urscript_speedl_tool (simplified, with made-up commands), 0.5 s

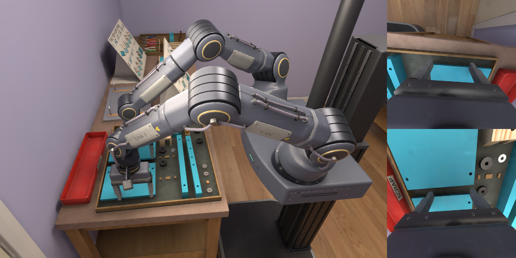R -207 658 668, 0 100 2, 99 0 12, 90. L -187 658 494, 1 100 -2, -99 0 -11, 90. Base. Camera 713, 0 62 78, 100 0 0

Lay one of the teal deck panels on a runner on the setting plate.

right: speedl(in_tool([-0.009, 0.000, 0.039, 0.01, -0.01, 0.01]), a=5)
right: rq_move(46)
left: speedl(in_tool([-0.008, -0.001, 0.039, 0.00, 0.00, 0.00]), a=5)
left: rq_move(47)
set_base([0.000, 0.000, 0.000])
